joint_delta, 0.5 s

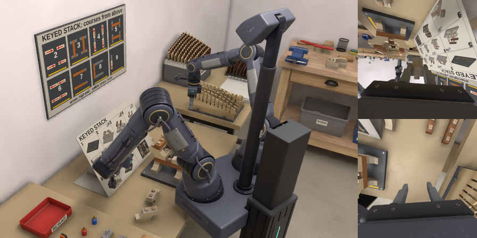R joints -1 38 5 82 -25 65 -28, 538 -204 199, 0 1 -100, 71 -70 0, 50. L joints 85 13 25 120 48 70 35, 328 341 235, 58 -70 -41, 77 64 1, 29. Torso joints 534. Base. Camera -668 946 1105, 64 -57 -52, -63 -77 6

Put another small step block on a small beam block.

L399481551566500439524472 B500500500
